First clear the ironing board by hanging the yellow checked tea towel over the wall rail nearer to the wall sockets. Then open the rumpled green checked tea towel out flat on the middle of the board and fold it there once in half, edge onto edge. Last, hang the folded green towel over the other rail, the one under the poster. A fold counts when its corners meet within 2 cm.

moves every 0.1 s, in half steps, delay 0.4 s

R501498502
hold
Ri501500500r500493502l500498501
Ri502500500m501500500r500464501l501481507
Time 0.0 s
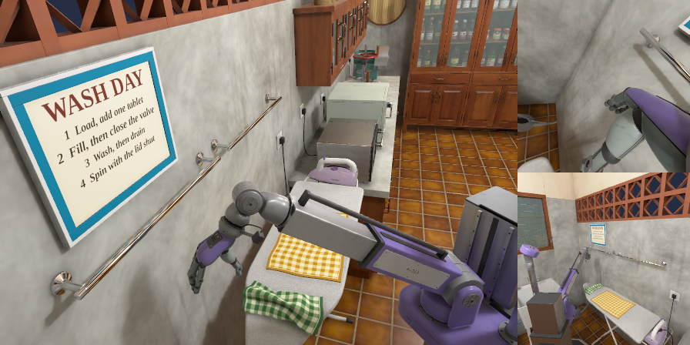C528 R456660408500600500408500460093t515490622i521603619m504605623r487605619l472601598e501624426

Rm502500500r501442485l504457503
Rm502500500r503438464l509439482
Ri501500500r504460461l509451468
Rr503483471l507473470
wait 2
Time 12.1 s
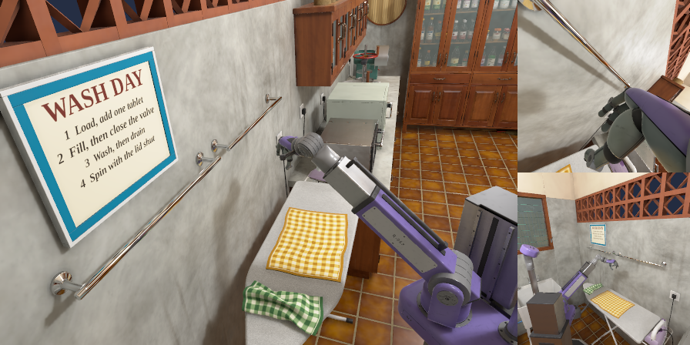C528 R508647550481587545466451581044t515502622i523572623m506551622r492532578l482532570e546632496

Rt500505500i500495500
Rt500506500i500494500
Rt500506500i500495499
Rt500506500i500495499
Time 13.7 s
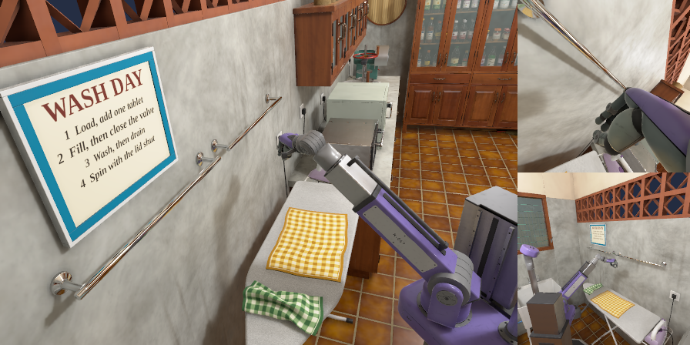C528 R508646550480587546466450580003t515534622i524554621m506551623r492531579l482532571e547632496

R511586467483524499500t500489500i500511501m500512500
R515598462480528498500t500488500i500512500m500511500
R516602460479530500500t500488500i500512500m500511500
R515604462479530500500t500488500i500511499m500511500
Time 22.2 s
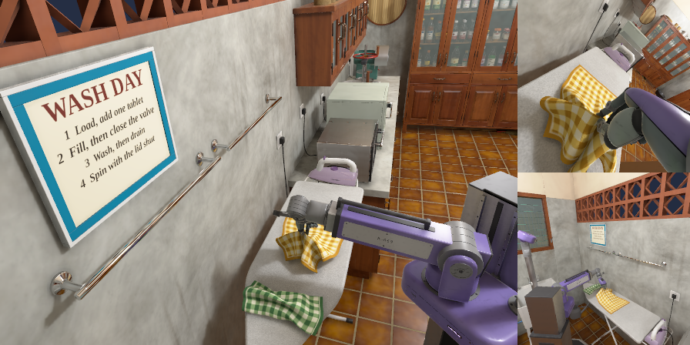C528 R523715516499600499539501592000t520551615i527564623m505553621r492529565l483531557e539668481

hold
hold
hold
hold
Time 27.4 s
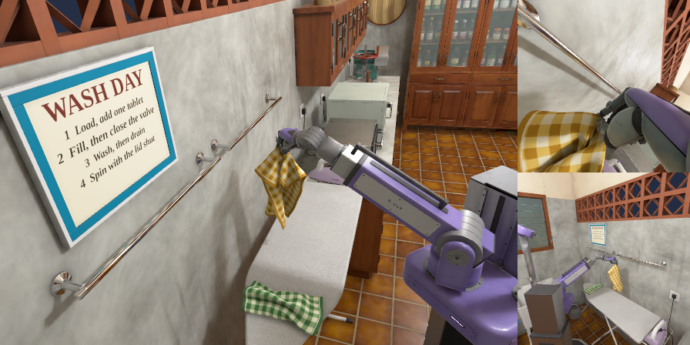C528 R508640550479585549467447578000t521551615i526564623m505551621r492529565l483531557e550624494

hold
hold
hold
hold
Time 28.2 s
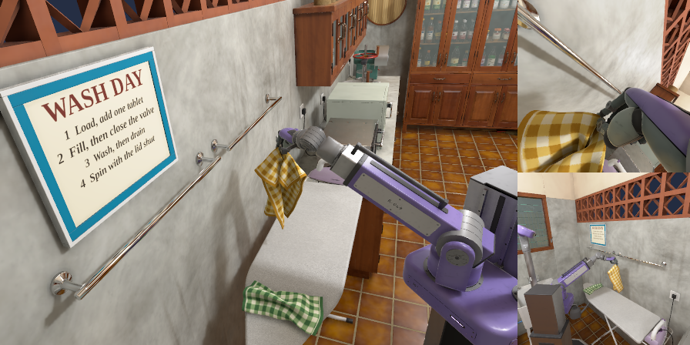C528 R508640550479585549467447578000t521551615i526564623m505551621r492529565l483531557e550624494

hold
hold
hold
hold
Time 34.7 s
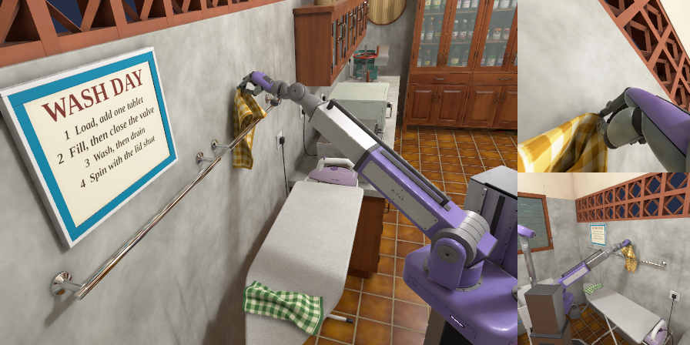C528 R477590579427551545457414527000t522551615i526564623m505549620r492529565l483531557e543600536

R544542481490500482500
R540546482490500485500
R536550483493500488500
R532556486494500490500
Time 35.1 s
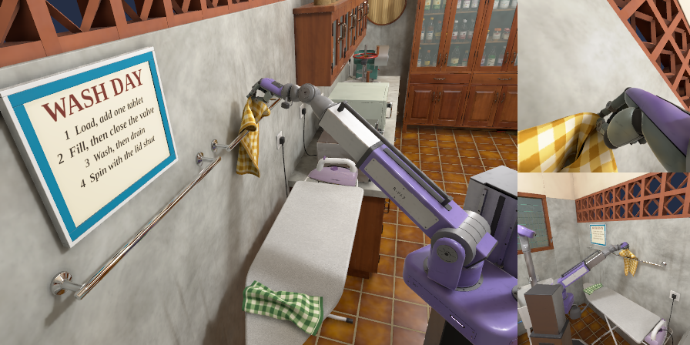C528 R487598575433562541448421533000t522551615i526564623m505549620r492529565l483531557e551602532

R528558487495500491500
R522558489
R516560491498500494500
R512560493
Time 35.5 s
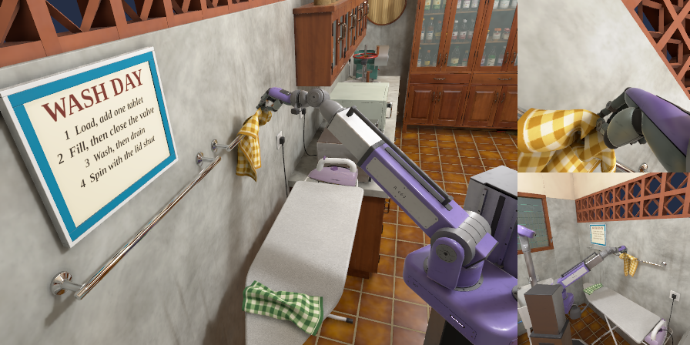C528 R494609572439570538441428537000t522551615i525564623m505549620r492529565l483531557e557607529

R506560495497500497500
R502558499497500497500
R496556501
R491552502
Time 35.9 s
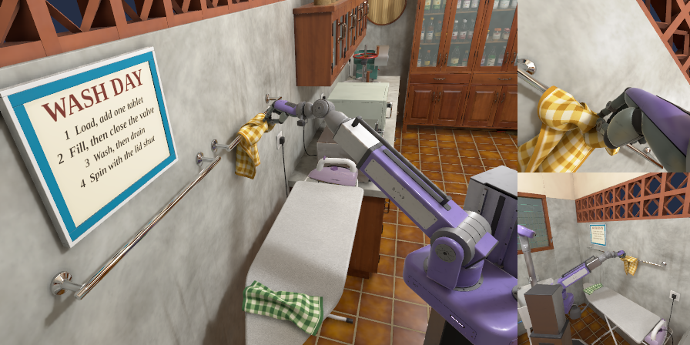C528 R498622570441572537439431538000t522551615i525564623m505549620r492529565l483531557e561616527

R488550502499500498500
R488542502
R493526501
R497508500499500498500
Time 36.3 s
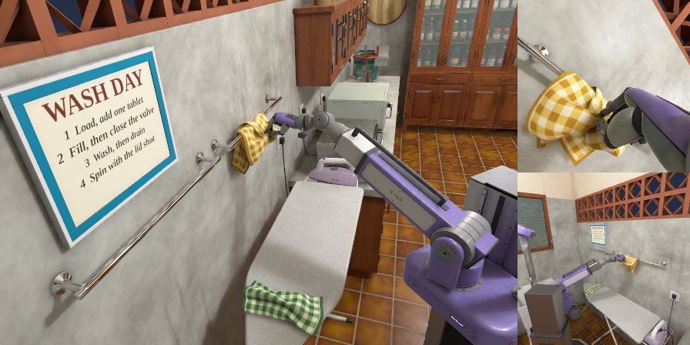C528 R498634570442573536438432539000t522551615i525564623m505549620r492529565l483531557e560626527

hold
hold
hold
hold
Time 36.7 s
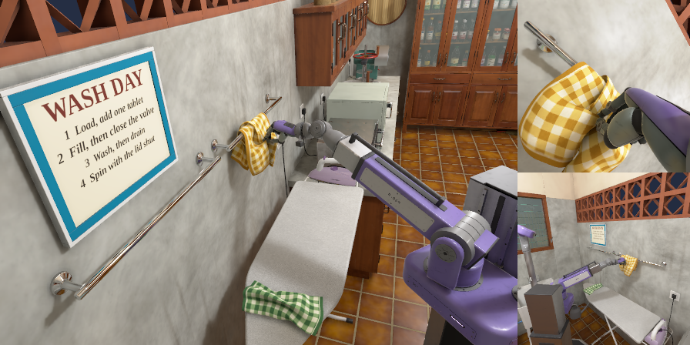C528 R496640571443574535437433540000t522551615i525564623m505549620r492529565l483531557e559630527

hold
hold
hold
hold
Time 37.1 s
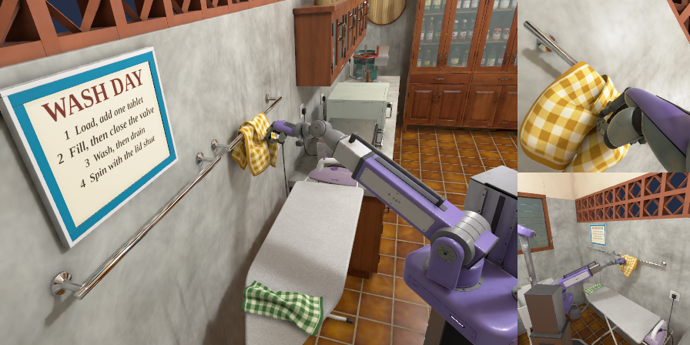C528 R496640571443574535437433540000t522551615i525564623m505549620r492529565l483531557e559630527

hold
hold
hold
hold
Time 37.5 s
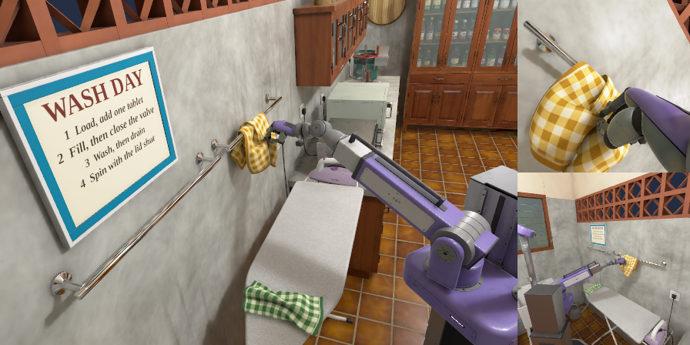C528 R496640571443574535437433540000t522551615i525564623m505549620r492529565l483531557e559630527

hold
hold
hold
hold
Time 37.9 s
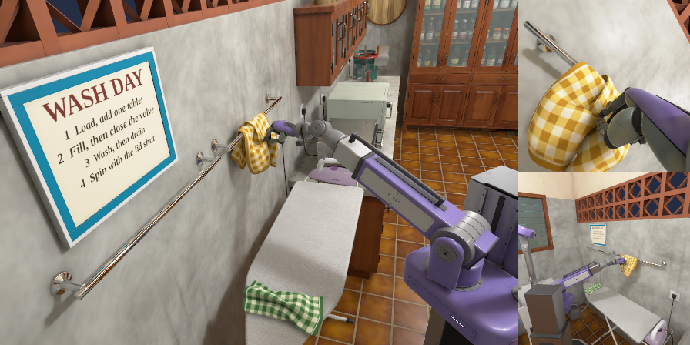C528 R496640571443574535437433540000t522551615i525564623m505549620r492529565l483531557e559630527

hold
hold
hold
hold
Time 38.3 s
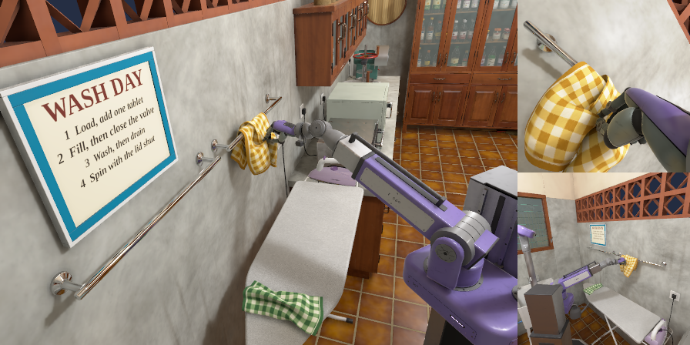C528 R496640571443574535437433540000t522551615i525564623m505549620r492529565l483531557e559630527

hold
hold
hold
hold
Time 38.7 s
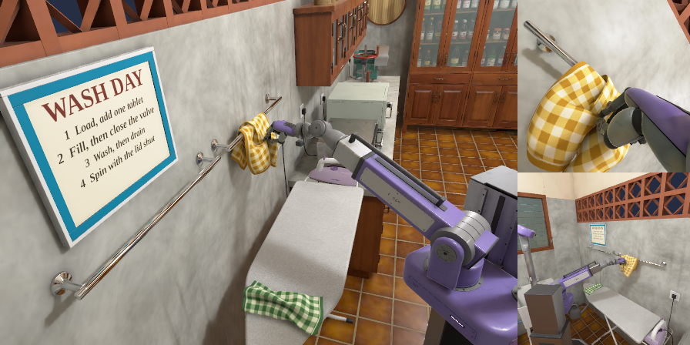C528 R496640571443574535437433540000t522551615i525564623m505549620r492529565l483531557e559630527

hold
hold
hold
hold
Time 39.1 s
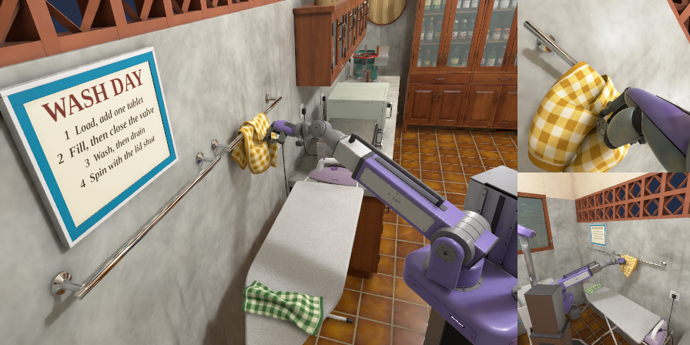C528 R496640571443574535437433540000t522551615i525564623m505549620r492529565l483531557e559630527

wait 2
R500500497t500525483i493469488m499487491r500500499
R503502497t497507495i496484495m500501498r500500503l501499504
R505502496t494479505i498505500m501521503r499501506l500501507
R505502496t493465507i498515500m501528503r499503512l499502512
R503502495t492459507i498516499m501529504l499502510
R503504495t495473503m501519501
Rt499491500i500504500m500507500r500500502l500500504
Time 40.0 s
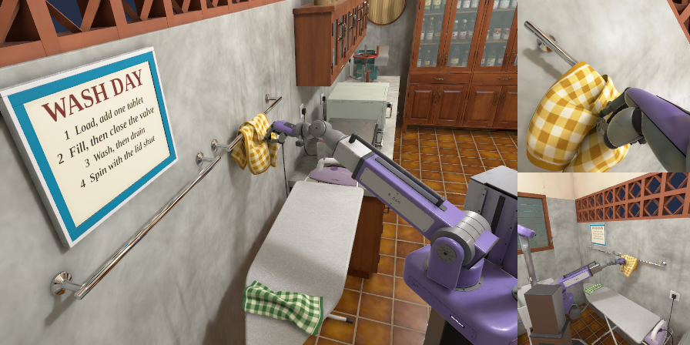C528 R496640571443574535437433540000t522551615i526565623m505550619r492528567l484530558e560630527

R503502497t500501500m500501500l500500502
R505502496t501503500
R505502496i500499500
R505502496
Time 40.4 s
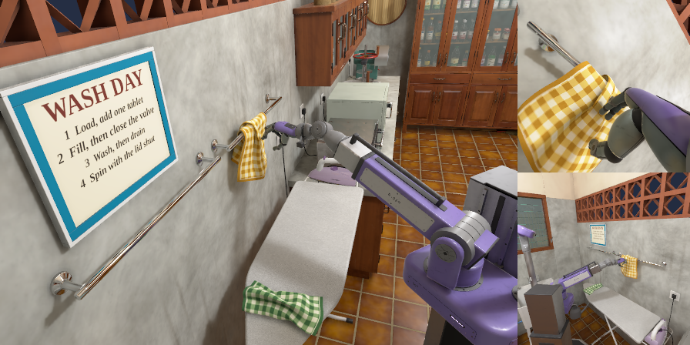C528 R497641570443574535437433540053t514512622i523581622m507581623r491531578l482532569e560631526

R503502497
R505502496
R506502495
R514494491
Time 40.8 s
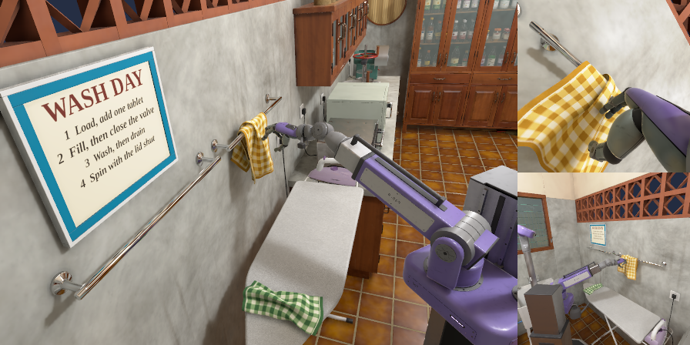C528 R498641570443574535437433540050t515515622i524580623m506580623r491531578l482532570e561632526

R522484486
R529476481
R530476477499502498500
R528476468496506493500
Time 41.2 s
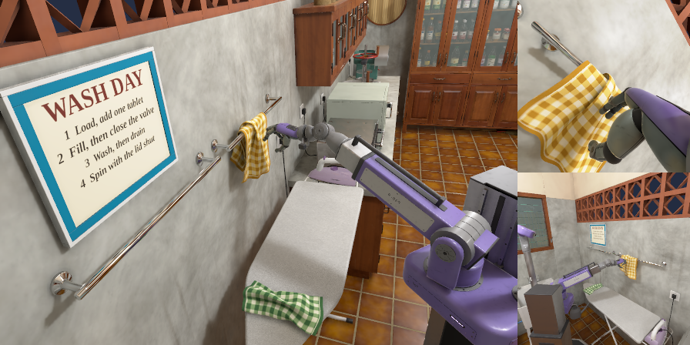C528 R499642569443574535437433540050t515515622i524580623m506580623r491531578l482532570e562632525

R525482455491512486500
R518488446487516485500
R511494444485520482500
R506498445483522480500
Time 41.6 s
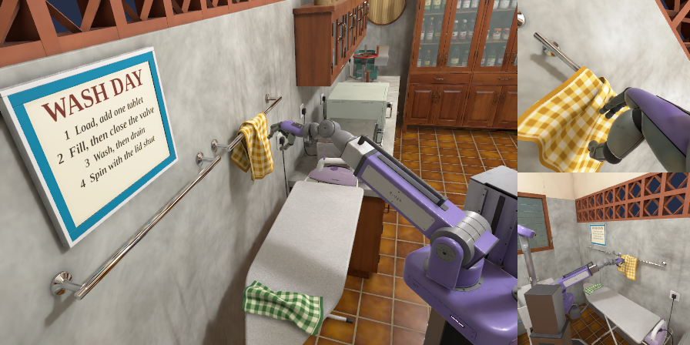C528 R505638565444575535437434541050t515515622i524580623m506580623r491531578l482532570e567628520

R506498448486522480500
R507498455489518483500
R506500466490514488500
R503498482494508492500
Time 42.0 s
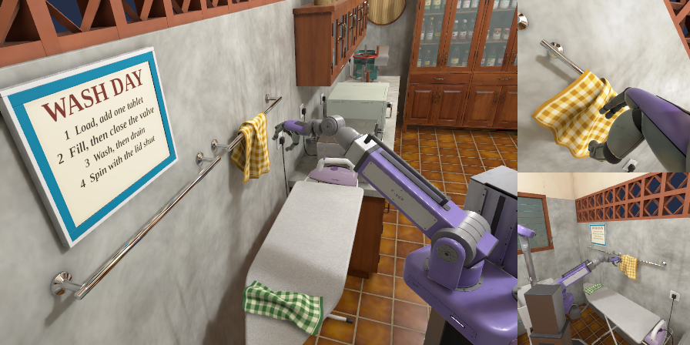C528 R509636555457584534436445554050t515515622i524580623m506580623r491531578l482532570e565621508

hold
R499500498
hold
hold
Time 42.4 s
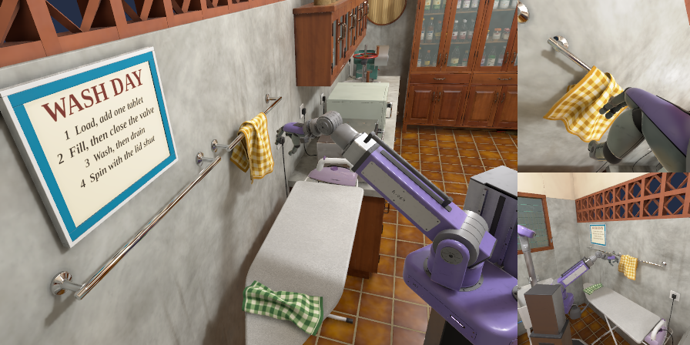C528 R510636547470590531439457566050t515515622i524580623m506580623r491531578l482532570e561616501

hold
hold
R500500500
hold
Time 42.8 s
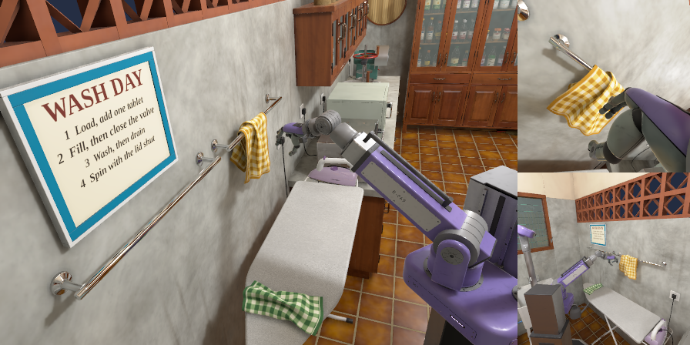C528 R510636546471591531438457566050t515515622i524580623m506580623r491531578l482532570e561616501

R500500500
R500500500
hold
hold
